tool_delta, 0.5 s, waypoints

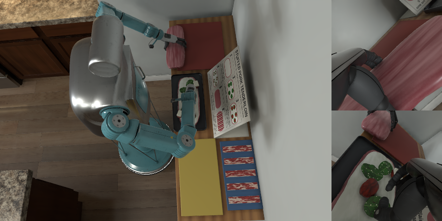R 4 1457 688, 1 100 0, 21 0 98, 8, tips 17 29 105, 18 60 105, 7 45 63. L -74 1505 1064, 28 96 -3, -96 28 5, 96, tips 16 21 118, 22 -111 121, 2 -107 122. Base. Camera 2367, -9 92 38, 100 9 0

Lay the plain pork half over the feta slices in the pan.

R492493500500500456492t500507501i500494503m500499512 L500500499500500500500t499496502i500503501m500513501 B500499500
